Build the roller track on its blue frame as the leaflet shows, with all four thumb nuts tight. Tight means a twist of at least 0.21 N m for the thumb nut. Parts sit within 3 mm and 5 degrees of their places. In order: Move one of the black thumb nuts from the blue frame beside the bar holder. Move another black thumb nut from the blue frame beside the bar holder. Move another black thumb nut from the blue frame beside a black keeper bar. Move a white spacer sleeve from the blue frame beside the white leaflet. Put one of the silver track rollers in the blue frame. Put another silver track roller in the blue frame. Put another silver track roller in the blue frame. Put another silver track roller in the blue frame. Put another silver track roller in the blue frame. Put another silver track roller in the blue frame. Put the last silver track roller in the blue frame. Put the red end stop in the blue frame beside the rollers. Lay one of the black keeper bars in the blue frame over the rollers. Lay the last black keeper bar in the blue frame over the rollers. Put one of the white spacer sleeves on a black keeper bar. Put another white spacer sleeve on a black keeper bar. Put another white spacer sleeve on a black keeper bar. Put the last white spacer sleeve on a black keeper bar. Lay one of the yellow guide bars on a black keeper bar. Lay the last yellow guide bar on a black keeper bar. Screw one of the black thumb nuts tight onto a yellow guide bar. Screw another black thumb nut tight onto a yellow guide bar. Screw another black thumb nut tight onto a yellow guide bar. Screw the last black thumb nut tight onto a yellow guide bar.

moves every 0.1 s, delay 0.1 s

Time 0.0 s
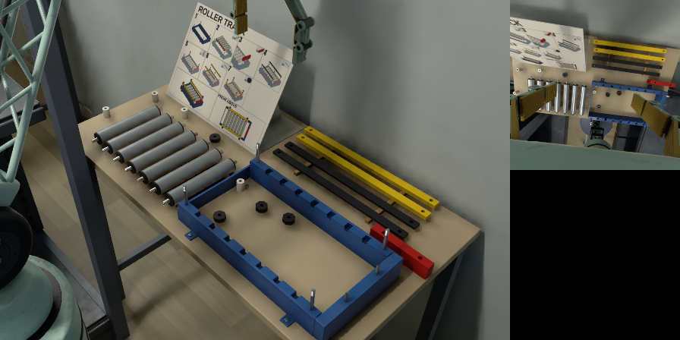C540 R508657540499600501568502427176e446513459

hold
R500502500
R500508500e500508500
R500517500e500517500
R500524500e500523500
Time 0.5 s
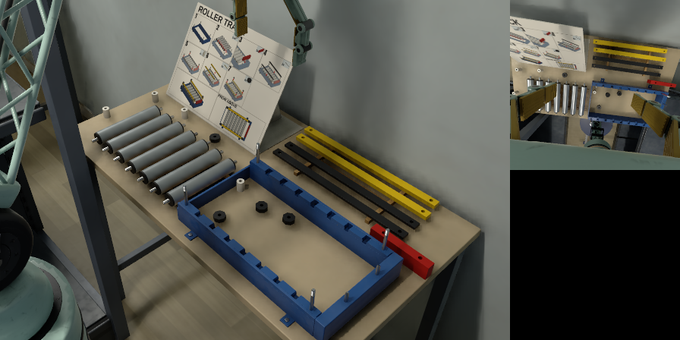C540 R508660540499600501568502427176e446517459

R500528500e501524502
R500525500e501523501
R500523500e500522500
R500520500e500521500
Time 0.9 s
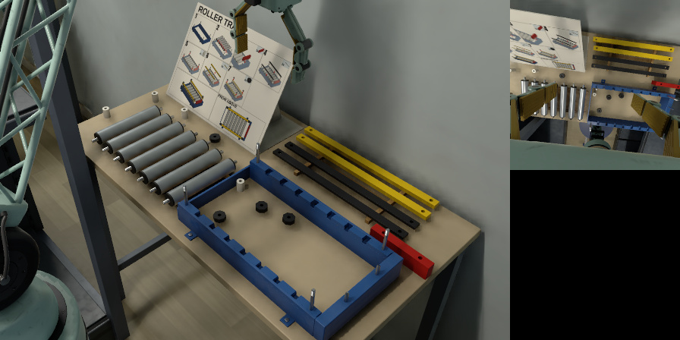C540 R508670540499600501568502427176e446524460

R500521500e500521500
R500521500e500521500
R500519500e499521499
R500515500e498520498
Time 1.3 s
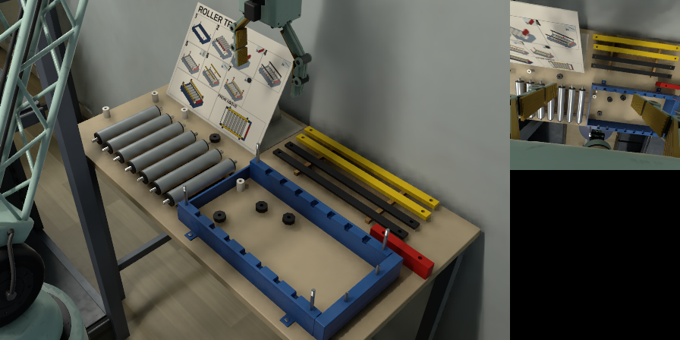C540 R508679540499600501568502427176e446533460

R500508500e498513498
hold
hold
hold
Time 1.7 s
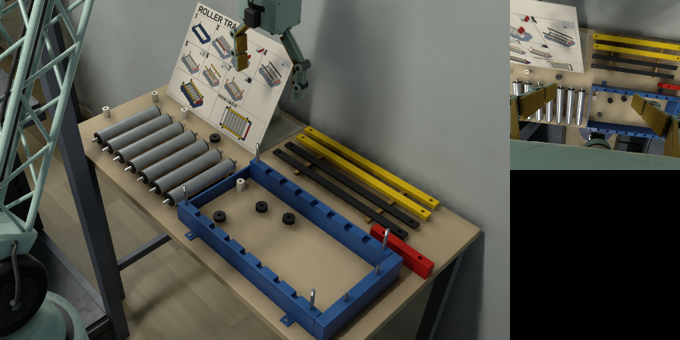C540 R508681540499600501568502427176e445538459

hold
R502505495500501500460
R504510488500501500460
R506517478500502500460
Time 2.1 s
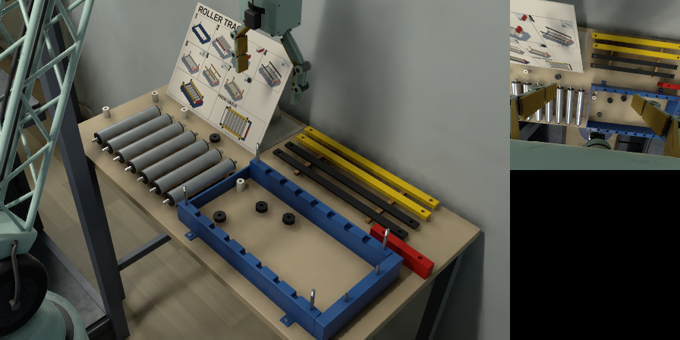C540 R509684538499600501567502426174e446538458

R507522470500503500460
R509528463500504500460
R511532460500505500460
R511534459500505500460
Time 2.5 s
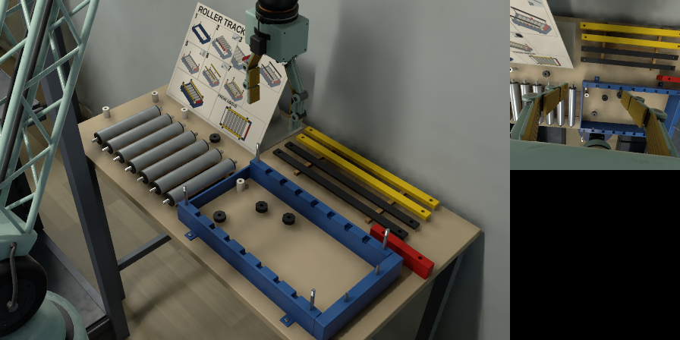C540 R512693526498600501564502423129e449538455

R510534460500505499460
R510533460499504499460
R509533461499504499460
R510535462499504499465
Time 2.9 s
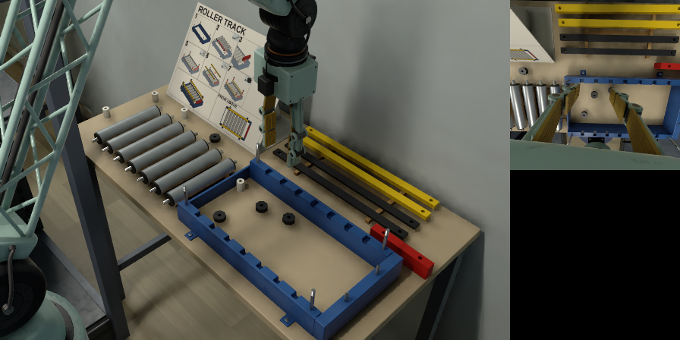C540 R517709507498600502558503419065e457539450

R510537463499504499500
R509537468499504499500
R507536475499503499500
R504533484
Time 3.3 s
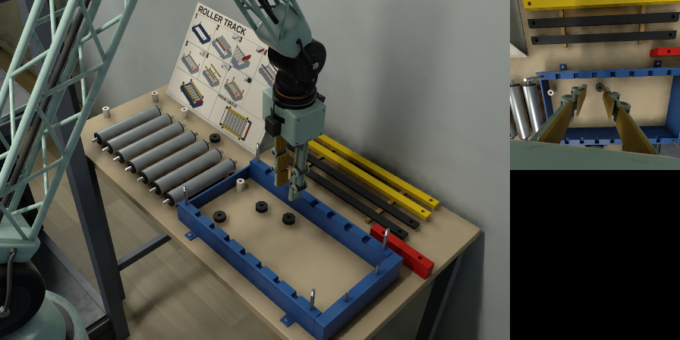C540 R521725494498600503553503416044e467544450

R501528493498501500500
R500520498
R501513500
R500506500500500499500
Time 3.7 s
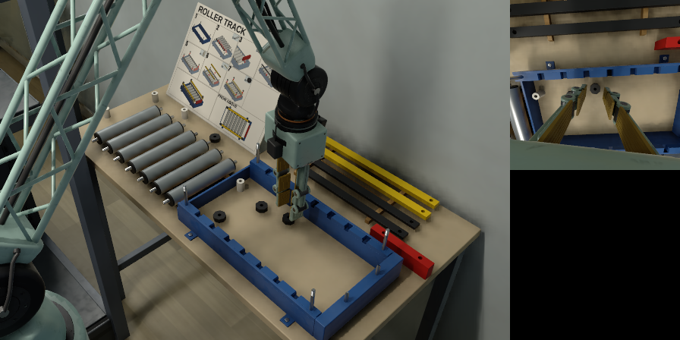C540 R521734492498600501553502415044e473549453

hold
hold
hold
hold
R500505500
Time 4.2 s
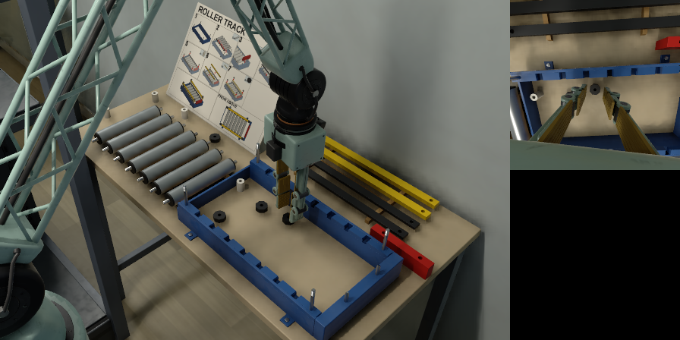C540 R521734492499600501553502415044e472549454

R500510500500499500500
R500514500
R500514500
R500512500
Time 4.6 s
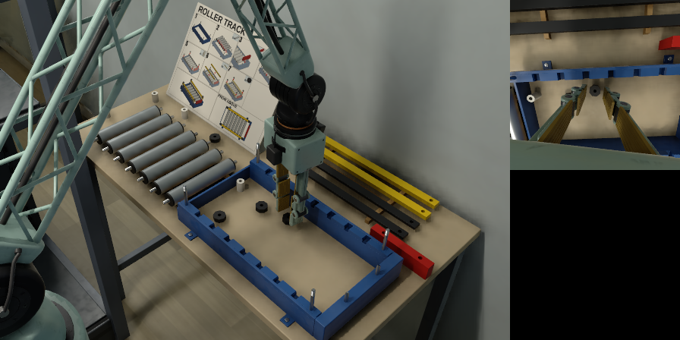C540 R521738492499600501553502415044e474551455

R500508500
R500503500
hold
hold
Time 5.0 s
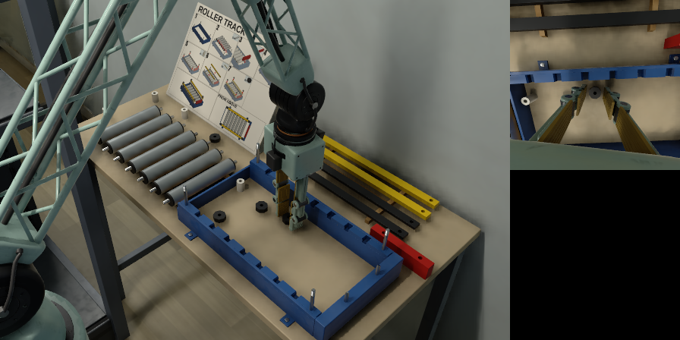C540 R521741492499600501553502415044e477553457

R499500500500500500478
hold
hold
hold
hold
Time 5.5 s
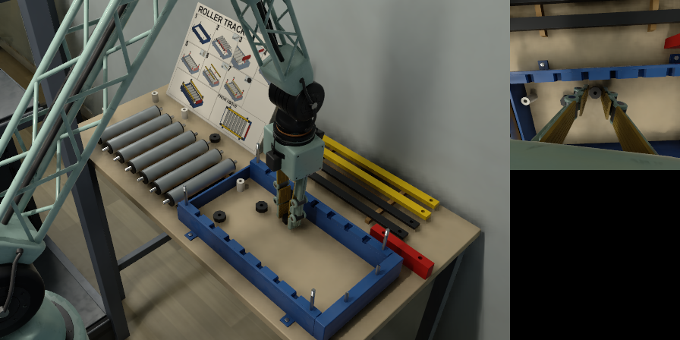C540 R521741492499600501553502415029e476553457

hold
hold
R500500500500500500491
hold
hold
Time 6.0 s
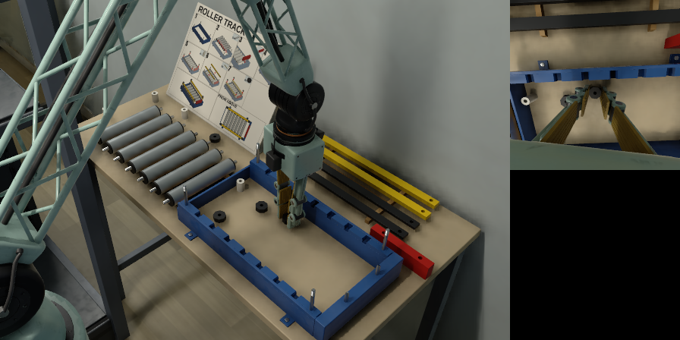C540 R521741492499600501553502415028e477553457

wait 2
R500493500
R500484500
R500471500
R501465502
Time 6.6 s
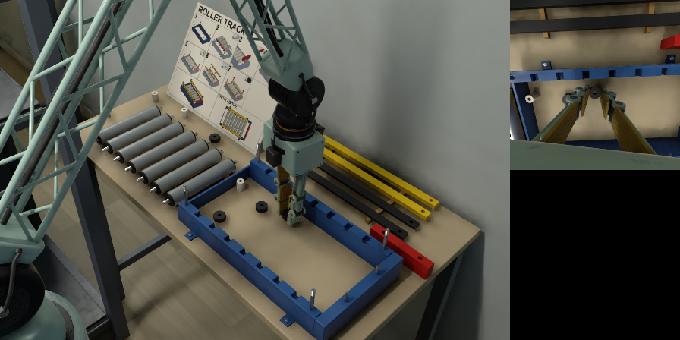C540 R521735492499600502553502415028e473549454

R505464508
R511470517
R519481530
R524493539
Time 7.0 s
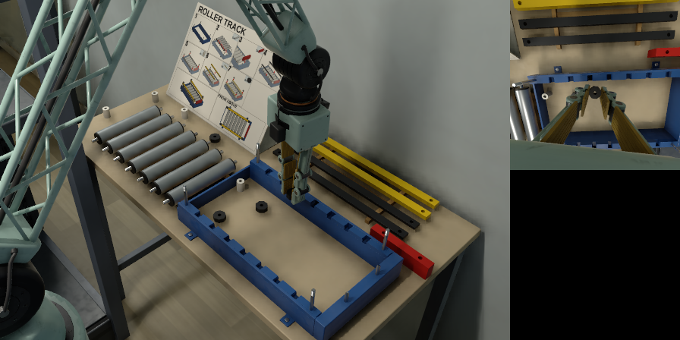C540 R525722498499600501553502415028e468545452

R525507542
R522516537
R515526527
R509534516
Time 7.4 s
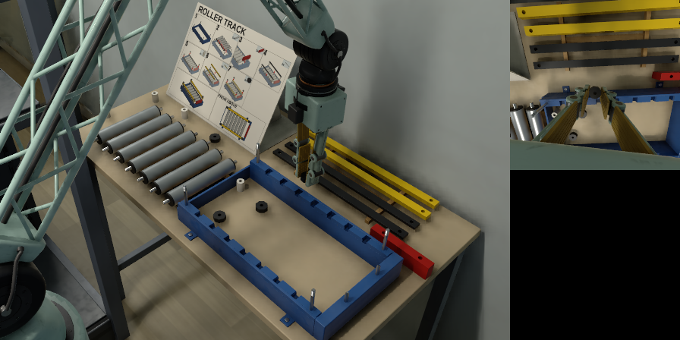C540 R534727513497600499553501415028e475555462

R504536507
R502532502
R500523500
R500514499
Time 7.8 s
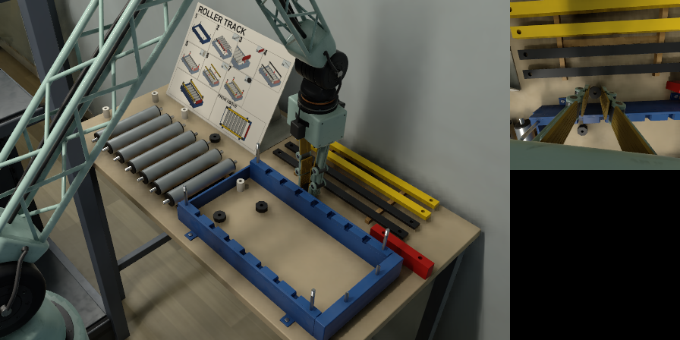C540 R535739515498600501553502415028e480561467

R500506499
hold
R500502500
hold
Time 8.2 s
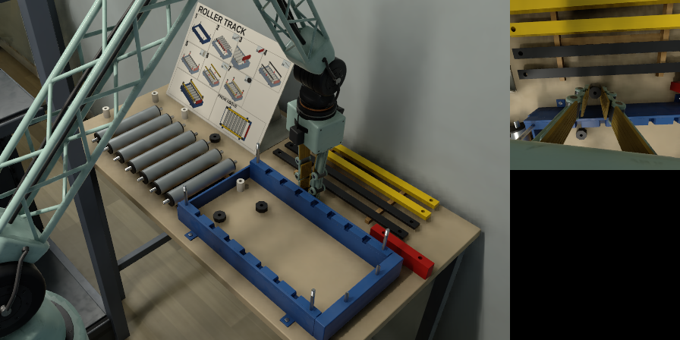C540 R535741515499600501553502415028e481562468

hold
R500500500
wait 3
R500500500500500500514
R500500500500500500509
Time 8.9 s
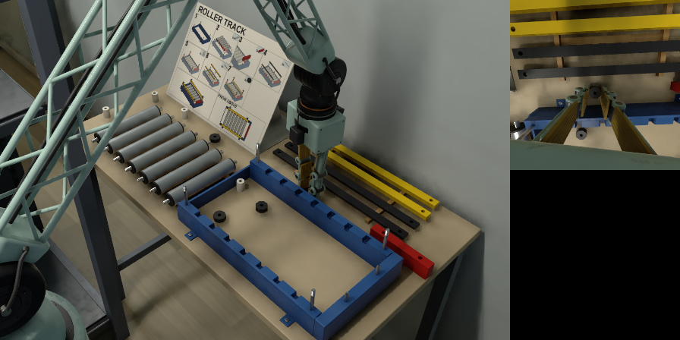C540 R535741515499600501553502415028e481562468

hold
hold
hold
hold
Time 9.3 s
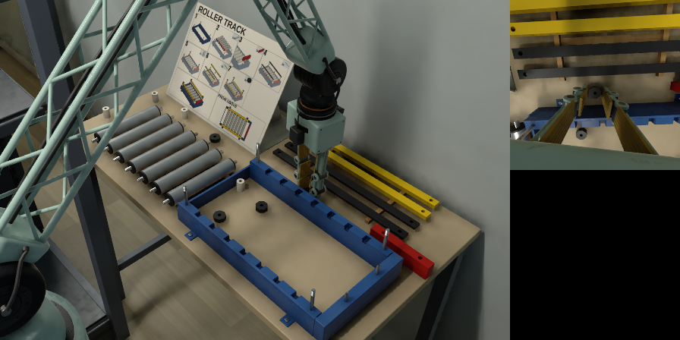C540 R535741515499600501553502415038e481562468

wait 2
R500494500
R501486500500500500506
R501474500
R500467500
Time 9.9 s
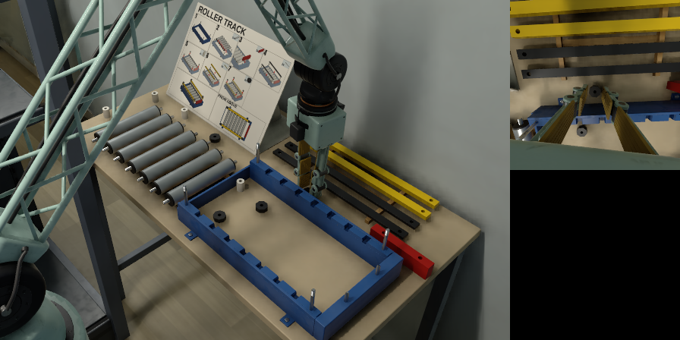C540 R535738515499600501553502415038e480561467

R494464498500498500500
R487467495500497500500
R477477490499495500500
R469488486499493501500
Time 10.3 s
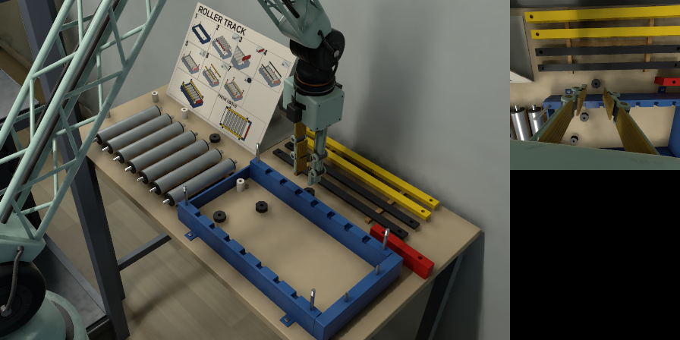C540 R531723513500600502556502417044e472552461

R460502484499491501500
R456510483500490501500
R458516484500491501500
R464517485499492501500
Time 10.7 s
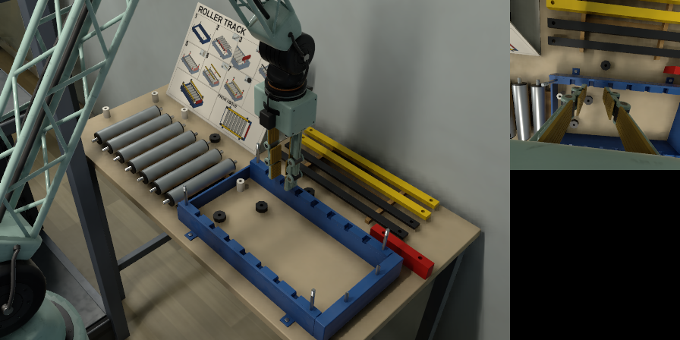C540 R513726506500600502567501426044e462545457

R473519489499494502500
R481520493499496502500
R492516496
R497511499
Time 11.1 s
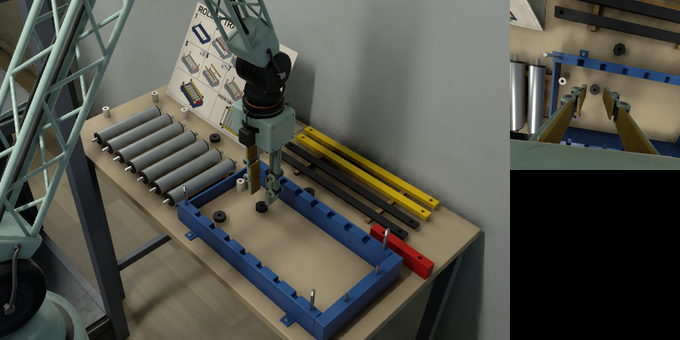C540 R504733503499600501572501431044e462546460

hold
hold
R500500500
hold
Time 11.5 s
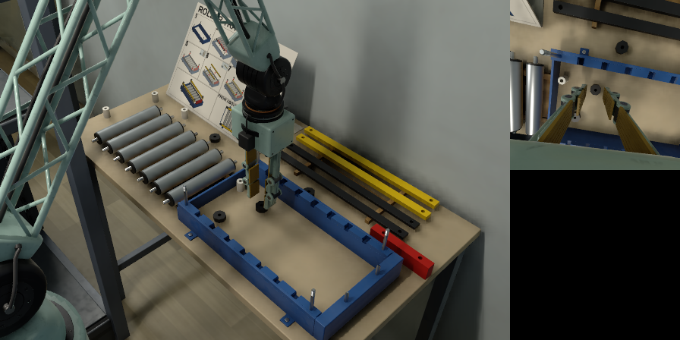C540 R504734503498600501572502430044e463547461

hold
hold
R500505499
R501510498
R501514499
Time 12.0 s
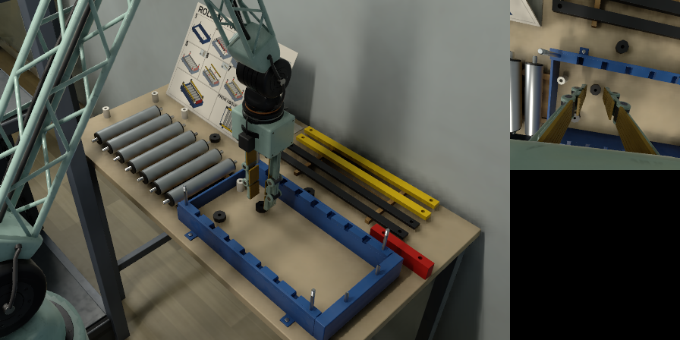C540 R505736502498600501572502430044e464548462

R500514499
R500512500
R500508500
hold
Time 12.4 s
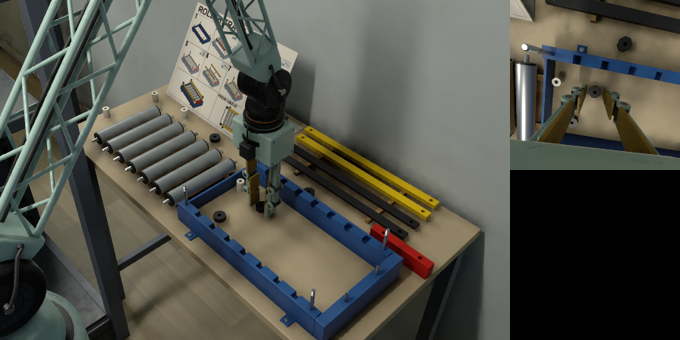C540 R505741502498600501572502430044e467551464

R500501499
hold
R500500500500500500478
hold
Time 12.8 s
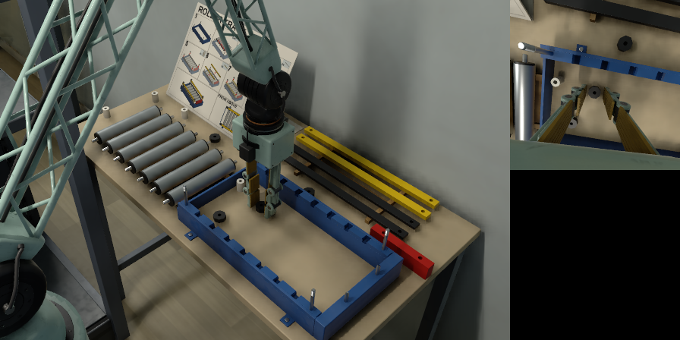C540 R505742502498600501572502430044e467551464

hold
hold
hold
hold
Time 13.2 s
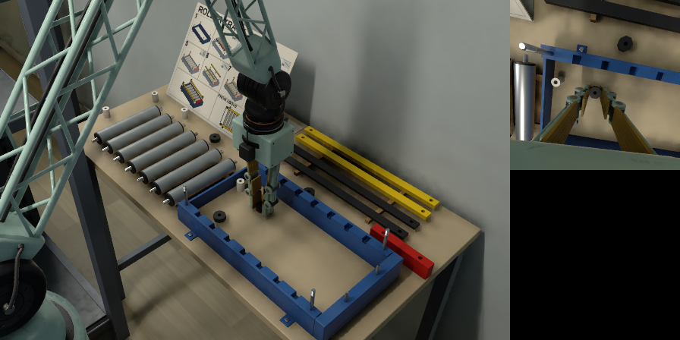C540 R505742502498600501572502430028e467551464

hold
R500500500500500500491
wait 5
R500493500
R501485500
R504474500
R511469500
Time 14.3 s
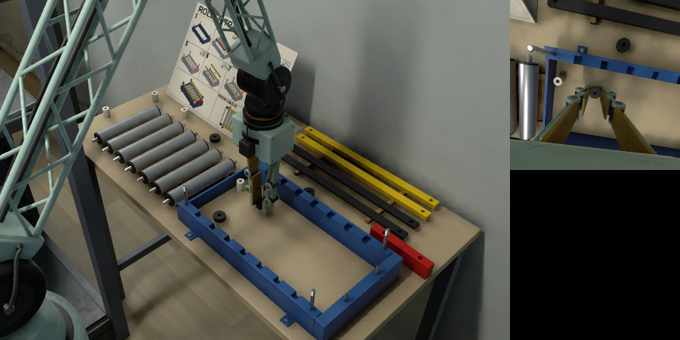C540 R505738502499600501572502430028e466550463

R522468499
R534473498
R544480498
R549488498
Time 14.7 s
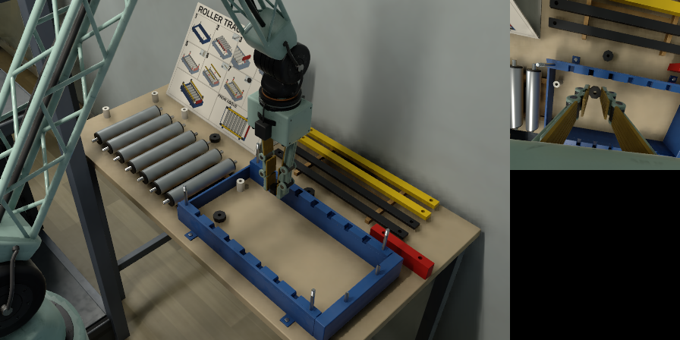C540 R518724501497600501572503430028e465545454

R553495498
R554500497
R550507497
R543516497
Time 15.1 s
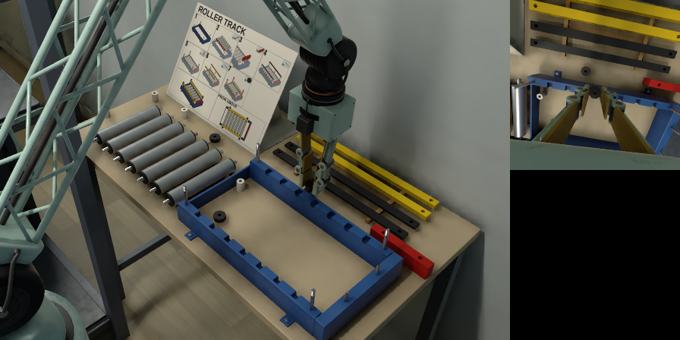C540 R537723500496600501572503430028e474549453

R530527498
R519534498
R508534500
R502529500
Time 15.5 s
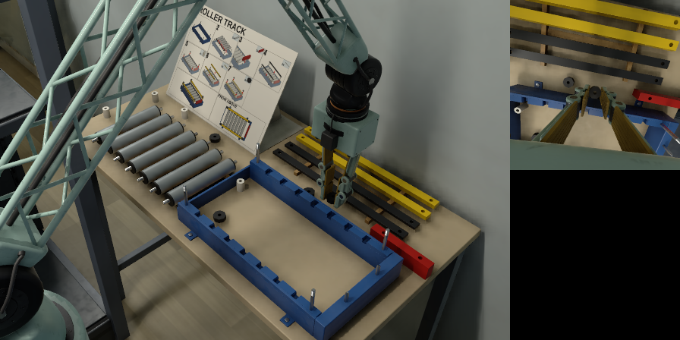C540 R548734499496600501572503430028e485558455

R500520500
R500513500
hold
R499502500
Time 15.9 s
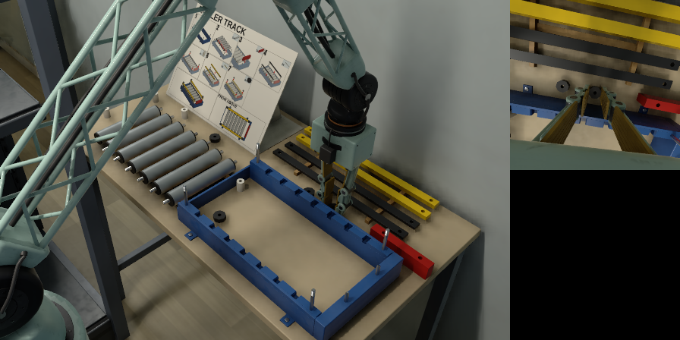C540 R548741499498600501572502430028e489563458

R499500500
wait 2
R500500500500500500515
R500500500500500500509
hold
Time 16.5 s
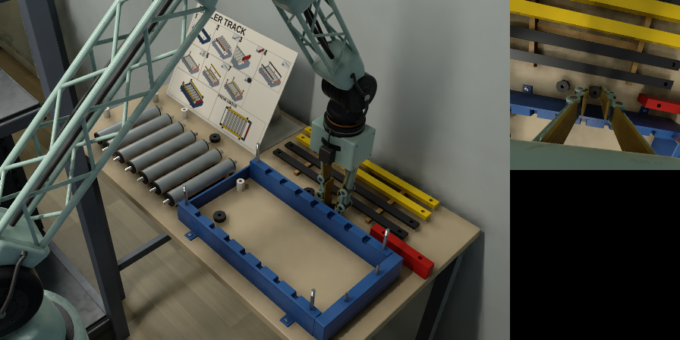C540 R548742499498600501572502430028e489563458

hold
hold
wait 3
R500492501
R500483501500500500506
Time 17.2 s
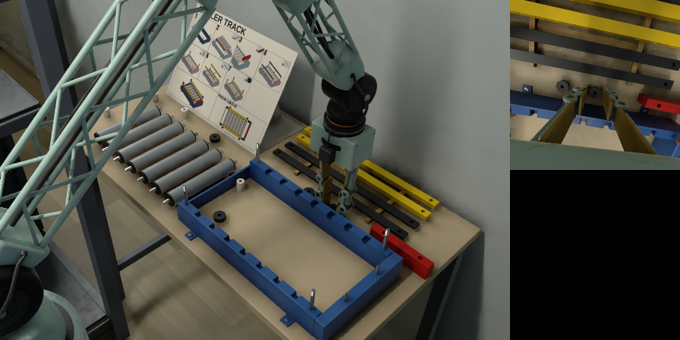C540 R548741499498600501572502430038e489563458

R499471501
R496465501500499500500
R485464499500498500500
R472469497500496500500
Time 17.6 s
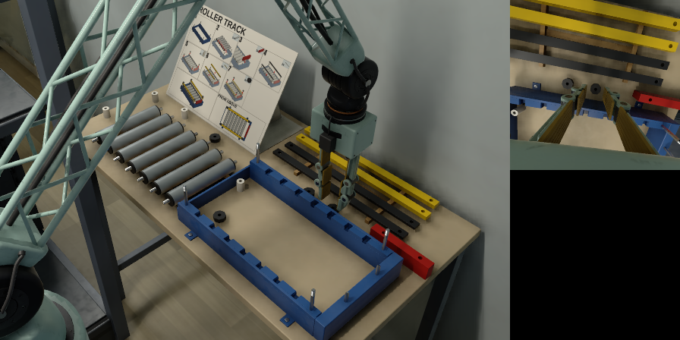C540 R547729500499600501572502431044e481554454

R458479495500495500500
R450487495499494501500
R445496495499493501500
R444501495499492502500
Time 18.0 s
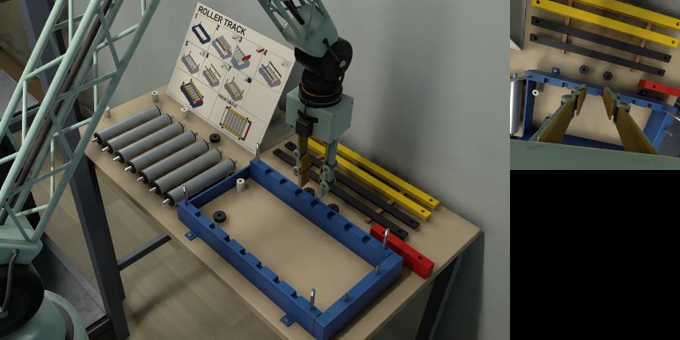C540 R532721498500600502577501436044e470546451

R443505494499492502500
R444508495499492502500
R444511495500493502500
R446512495500493502500
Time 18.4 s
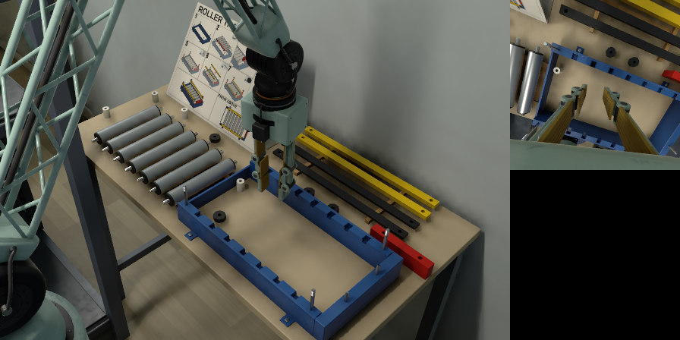C540 R508723496500600501583500445044e458540451

R448514495500493502500
R453515496500493502500
R462516496500495503500
R472516497500496503500
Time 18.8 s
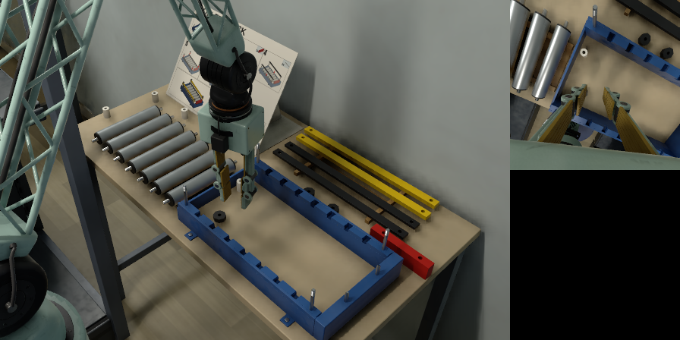C540 R487728494501600501589500454044e450538455

R484515499
R494511500
R500507500
hold
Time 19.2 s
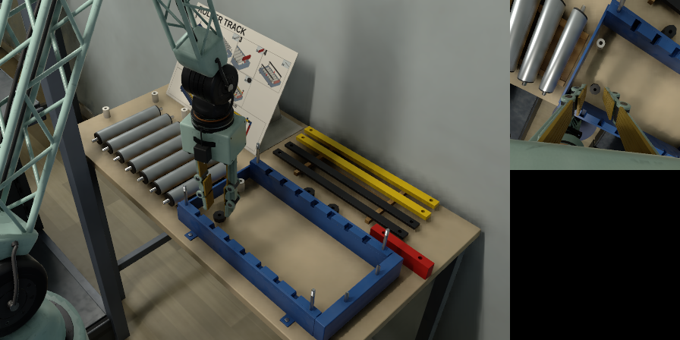C540 R479734494499600501590501457044e450540459

hold
R500499500500500500500
hold
hold
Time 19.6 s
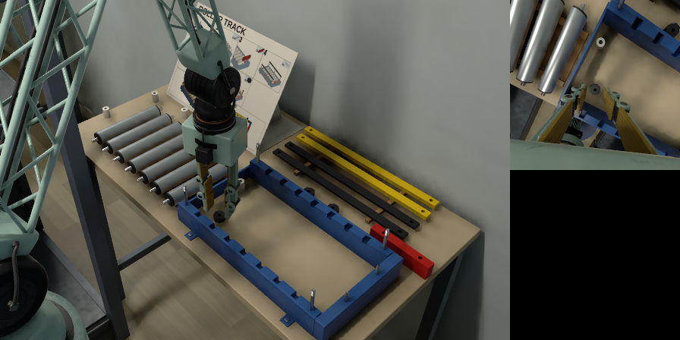C540 R479735494498600501590502457044e450540459

hold
R500505500
R500509500500499500500
R500513500
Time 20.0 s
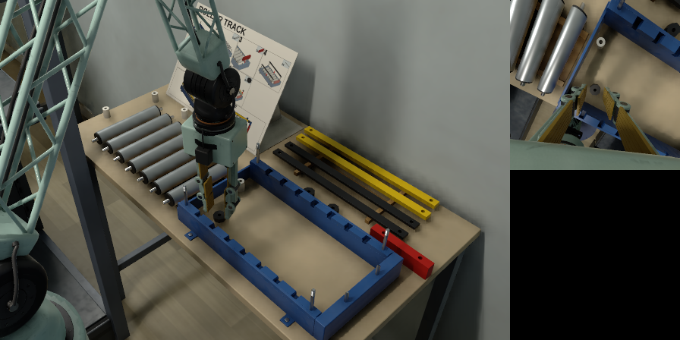C540 R479737494498600501590502457044e452542461

R500513500
R500511500
R500507500
R499503500
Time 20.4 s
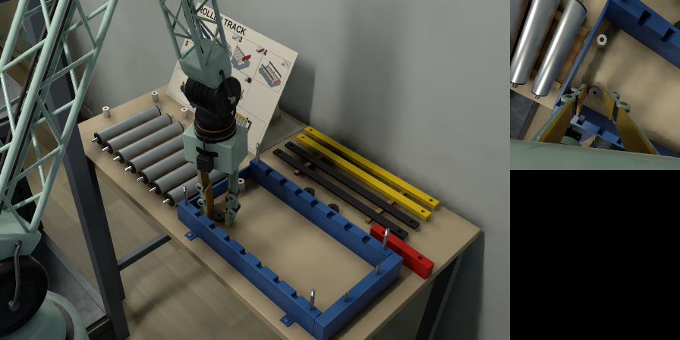C540 R479741494498600501591502458044e454544464

R500502500
hold
R500500500500500500478
hold
hold
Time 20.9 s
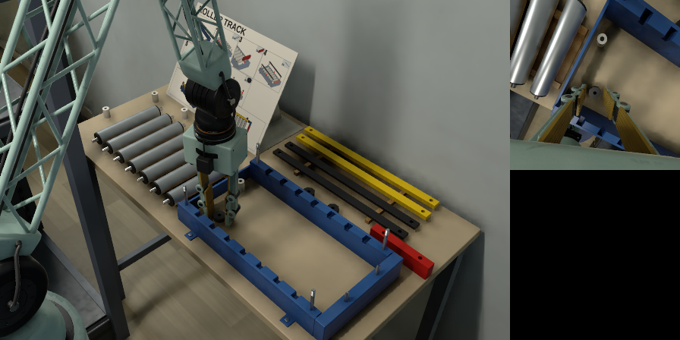C540 R479741494498600501591502458041e454545464

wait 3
R500500500500500500491
hold
hold
R500493500
R501484502
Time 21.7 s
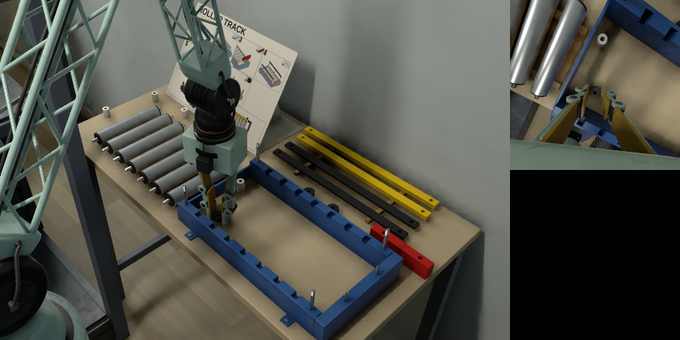C540 R479741494498600501591502458028e454545464

R506474510
R512468519
R519465527
R523465533
